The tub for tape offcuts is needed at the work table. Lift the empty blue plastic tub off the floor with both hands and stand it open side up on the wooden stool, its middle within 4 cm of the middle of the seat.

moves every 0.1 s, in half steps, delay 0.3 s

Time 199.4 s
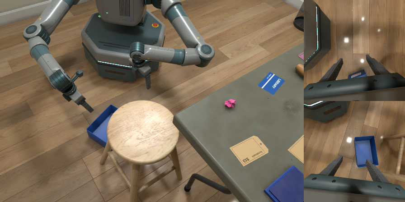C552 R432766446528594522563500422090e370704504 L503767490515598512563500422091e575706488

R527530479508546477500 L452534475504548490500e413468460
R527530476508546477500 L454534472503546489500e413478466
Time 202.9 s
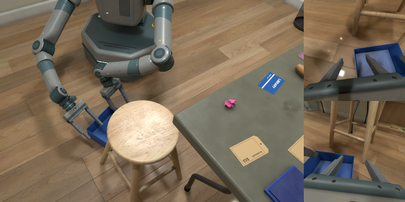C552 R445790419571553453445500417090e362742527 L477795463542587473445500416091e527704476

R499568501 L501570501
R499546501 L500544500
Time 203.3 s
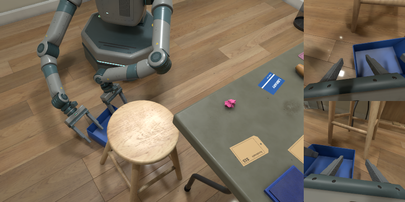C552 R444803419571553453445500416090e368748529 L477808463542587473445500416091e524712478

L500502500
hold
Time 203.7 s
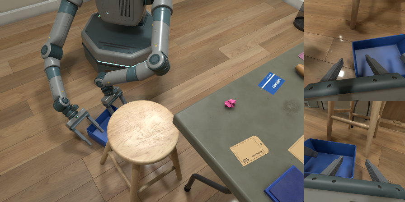C552 R444807419571553453445500416090e370750529 L477812463542587473445500416091e524714478

R500496500500500500460 L500498500499500501460
R500496500500500500460 L500498500500500500460
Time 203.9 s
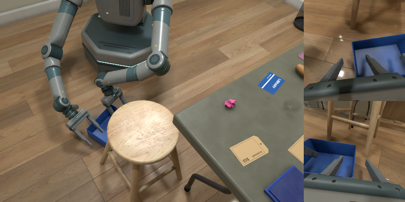C552 R444807419571553453445500416090e370750529 L477813463542587473445500416091e524714478

R499498501500500500460 L500498500500500500460
R499498501500500500467 L500498500500500500460
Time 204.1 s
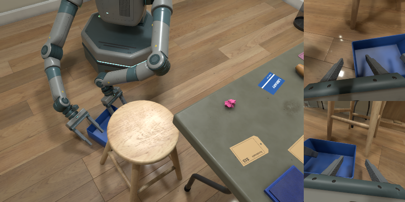C552 R444807419571553453445500416057e370750529 L477813463542587472445500416061e524714478

L499498501500500500482
hold
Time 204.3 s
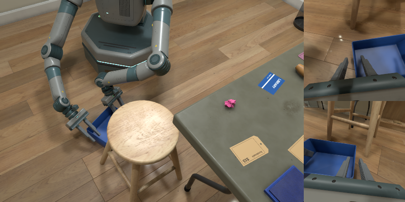C552 R444807419571553453445500416018e370750529 L477813463541587472445500416033e524714478

hold
R499494499 L501494501
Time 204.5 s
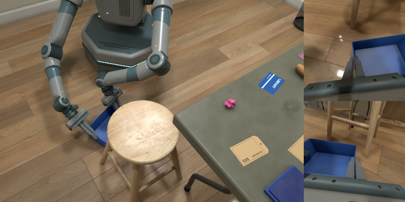C552 R444807420571553454445500416002e370750529 L477812463541587472445500416002e524714478

R499472499 L501472501
R499444499 L501446501
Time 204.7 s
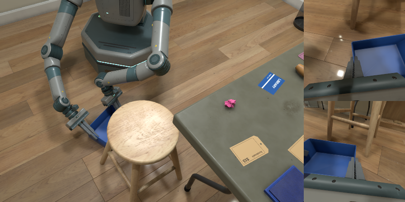C552 R444807420571553454445500416002e370750529 L477813463542587473445500416003e524714478

R499412499 L500414500
R499394499 L500396500
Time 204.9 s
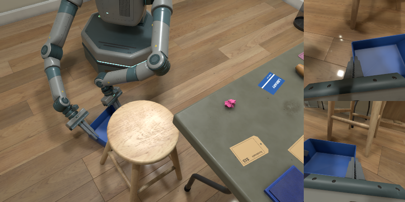C552 R444807420571553454445500416002e370750529 L477812463542587473445500416003e524714478

R499392499 L500394500e515432484
R500404500 L501406501
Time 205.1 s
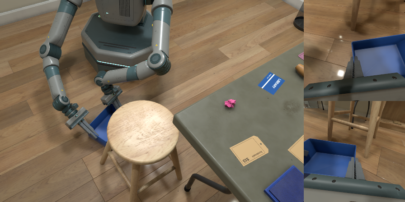C552 R444801420571553454445500416002e366747528 L477807463542587473445500416003e525711477

R500432500 L501434501
hold
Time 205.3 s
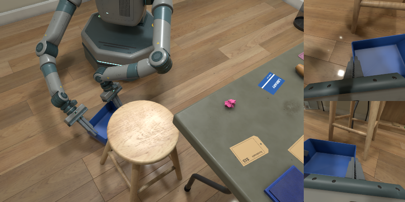C552 R444793420571553454445500416002e362743528 L477798463542587473445500416003e526706476

R499482499
hold
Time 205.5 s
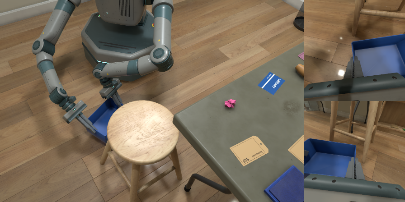C552 R444787420571553454445500416002e360740527 L477792463542587473445500416003e527701475

hold
hold
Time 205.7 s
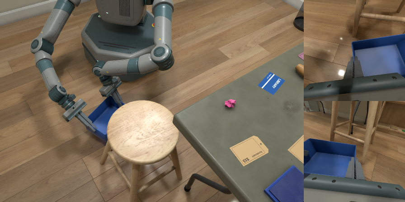C552 R444785420571553454445500416002e359740527 L477790463542587473445500416003e527700475

R497470500499502501500 L501472499499504501500
R494444500499506501500 L504446496499506501500
R493406501499510501500 L507408493499510501500
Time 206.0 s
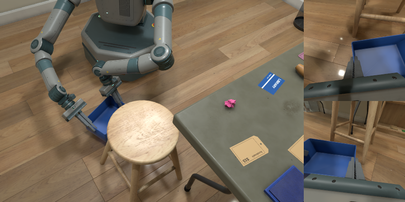C552 R444785420571553454445500416002e359740527 L477790463542587473445500416003e527700475

R492382503499512501500 L510384490499512501500
R490364504500514500500 L511364489499516501500e530390493
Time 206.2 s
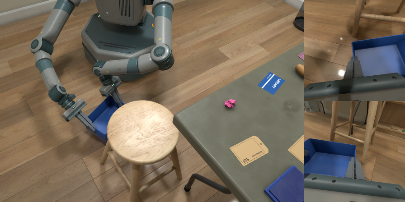C552 R444784420571553453445500417002e357738527 L477789463542587473445500417003e528698475

R489352506499516499500e467458493 L513354487499516501500e527368498
R489346506499516499500e462436491 L514348486499518501500e531366502
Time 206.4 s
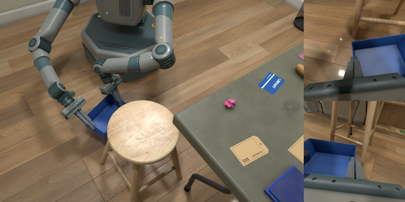C552 R444777420569553451442500418002e354734526 L478782462541587471442500418003e530693474

R490344504499516499500 L514344486499518501500
R490344504497516500500 L513344484499518501500e541388515
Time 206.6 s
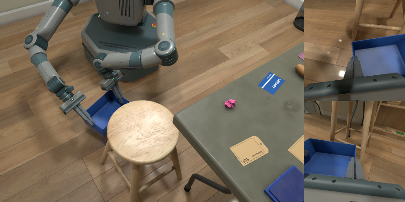C552 R443766420567554449439500421002e350730526 L479771461540587470439500421003e532683473

R492346506497516500500 L515346484499518501500e537370525
R492346506497518500500 L514346483499518501500e540370531
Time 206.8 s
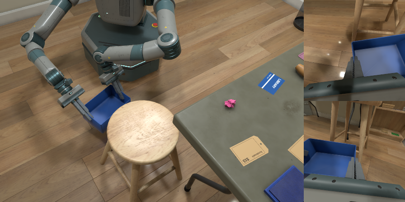C552 R442755421565554446435500424002e347724525 L480760460538587468435500424003e535673474

R492344506497518500500 L514346483497518503500e541382535
R493344504497518500500 L514346483499518504500e546402536
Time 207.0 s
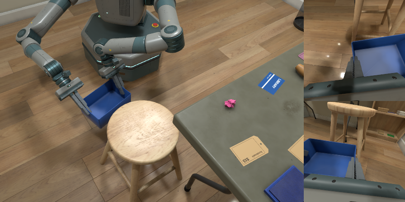C552 R441743421562554443432500427002e345719524 L481748459537587466432500427003e538664475

R493346504497518500500 L514348480499518504500
R496348501499518499500 L518348476500518503500
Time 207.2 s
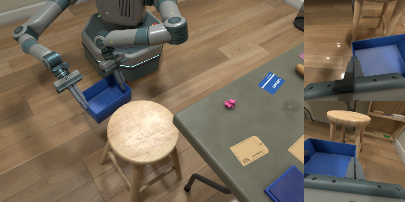C552 R441731422559553440429500430002e344713522 L482736457536586464429501430003e541653478

R500350497499520499500 L521350470500520503500e547416546
R508358489497522500500 L531358457500522503500e553416552
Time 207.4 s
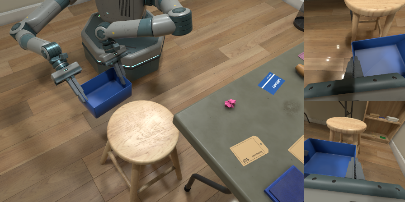C552 R440719422556554437425500433002e344707520 L483724456534586463425500433003e544646481

R517366480497524500500 L542366443497524503500e561430552
R529384467497526500500 L554384424497526503500e570458543
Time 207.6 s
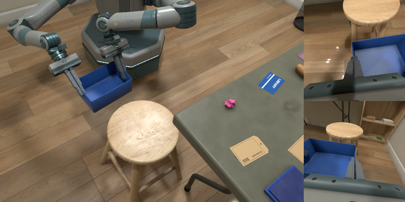C552 R440708422553554435422500437002e345701518 L484713454532587461422500437003e547640484

R539404454497528500500 L566404410500528503500e574486533
R549428444497530500500 L574428396500530503500e574506525
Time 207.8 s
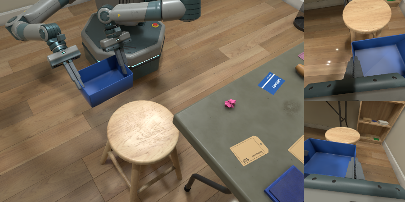C552 R440697422549554432419500442002e348694514 L486702450529587460419501442003e552633488

R556446437496530499500 L579446387499530501500
R561466431496530499500 L584466380497530503500
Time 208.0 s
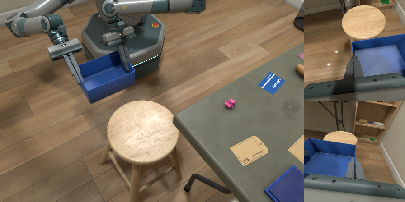C552 R443688419544554428415500447002e353688510 L491693445526587458415500448003e557631491

R567480429496530499500 L585480379497528503500
R570490426496528499500 L585490376497528503500
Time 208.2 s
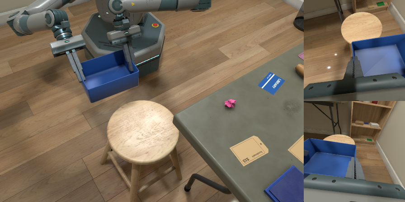C552 R446682415538555426411500454002e360684506 L496688436523587456411501455003e563632493

R570496426494528500500 L585496376497528503500
R570502426494528500500 L584500375499528501500
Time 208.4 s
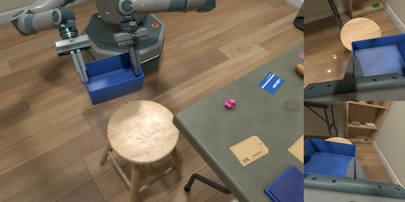C552 R451680409533554423408500461002e369681502 L503685427519587454408501462003e567634493

R573506426496528501500 L584506375499528501500
R574514427496528501500 L582514376499528501500
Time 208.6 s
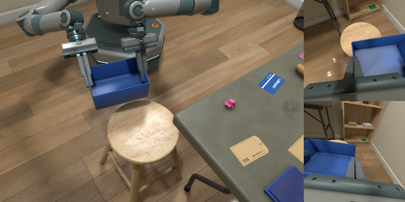C552 R457679403527554421405500468002e378679499 L509684417516587453405500469003e571637493

R573524429496528501500 L579524379499528501500
R566536436496526501500 L571536390497524503500
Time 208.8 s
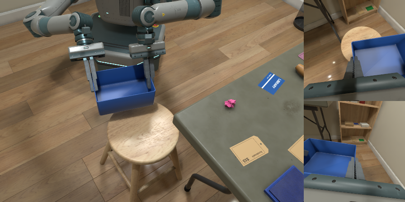C552 R462680397521554419403500475002e388677497 L516685407512587452403500476003e572641493

R556548446496522501500e613498499 L558546406497522503500
R541554461496516501500e576496502 L542552432499516501500
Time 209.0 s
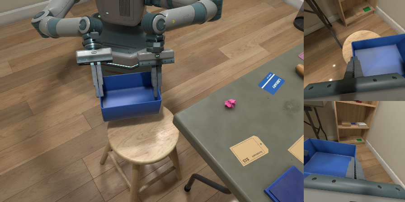C552 R468681391515554417402500482002e399675495 L522686398509587451401500483003e573644491

R525554474497510500500 L526552456
R513544487497506500500 L514544477
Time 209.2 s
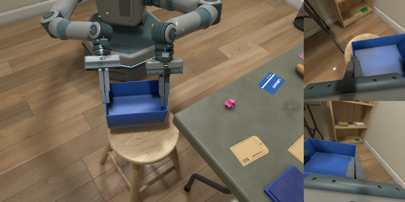C552 R473684386509554417401500489002e408675495 L528689389505587451401500489003e572648489

R506536494 L507536490
R501526499 L503528497500502503500
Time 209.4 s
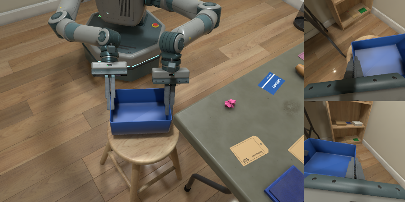C552 R477688383506554416400500493002e413674495 L531693383503587450400500494003e572651488

R500518500 L500520500
R499510501
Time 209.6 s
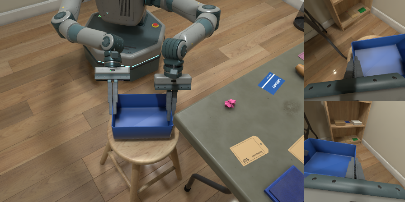C552 R478692382505554416400500495002e414676495 L532697381503586450400501495003e572653488

hold
L500500503
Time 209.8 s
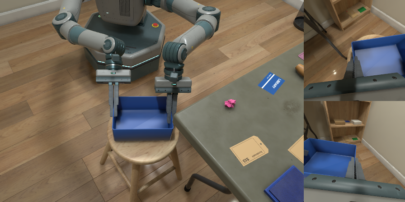C552 R478694382504553416400500495002e414677495 L532699381503586450400500495003e573654488

hold
hold
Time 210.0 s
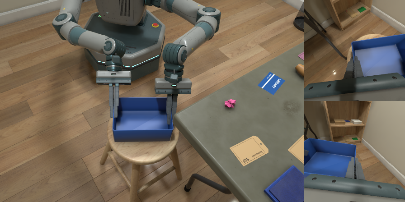C552 R478695382504553416400500495002e414677495 L532700381502586449400500495003e573654488

R497502500499500501540 L500502503501500501540
R497502500499500501540 L499502501501500501540
R499500499499500501540 L499500501501500501540
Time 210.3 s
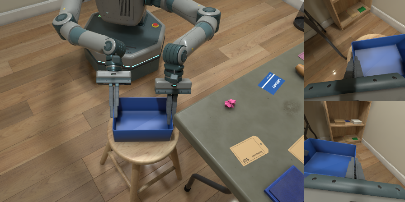C552 R478695382504553416400500495002e414677495 L532700381502586449400500495003e573654488

R501494501499500499540 L499496501500502500540
R500494503499500499540 L499496501500502500536
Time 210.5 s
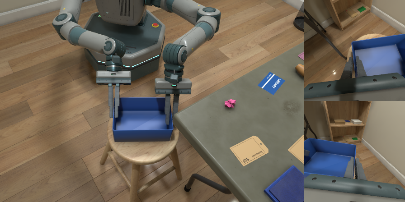C552 R478696382504553416400499495038e414677495 L533701381502587450400500495043e573655488

R500496503499500499518
R499498501500500500500
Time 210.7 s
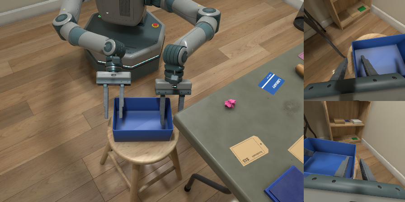C552 R478696381504553415400499495072e414677495 L532701381502587450400499495083e573655488

hold
R499492501 L499492501
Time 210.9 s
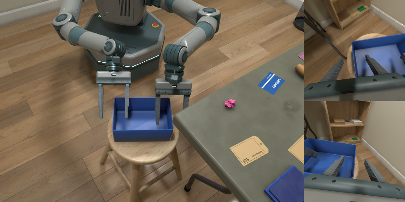C552 R478696382504553415400500495090e414677495 L532701381502587450400500496090e573655488

R500472503 L499472501
R500444503 L499444501
R500408503 L499408504e472458497
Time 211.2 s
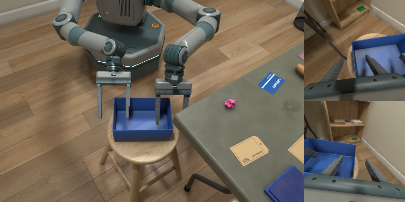C552 R478696381504553415400500495090e414677495 L532701381502587450400499496090e573655488

R497382509 L497382509e468444505
R493374535 L495372534
